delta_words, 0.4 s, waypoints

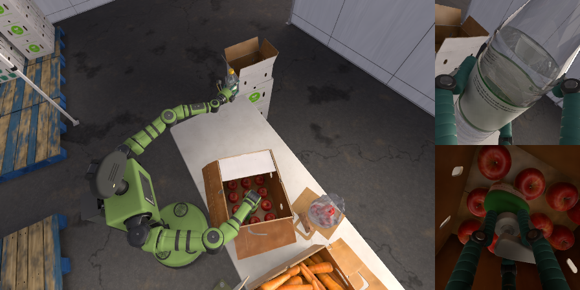R 46 1260 290, -12 99 -4, -92 -10 38, 30. L 20 995 1030, 59 9 80, 45 -86 -23, 81. Camera 1455, -8 86 51, 100 10 0

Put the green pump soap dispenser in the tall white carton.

R left 1 down 11 near 1 cw 1 tipright 2 close 30 L left 1 up 2 near 1 tipaway 0 close 9
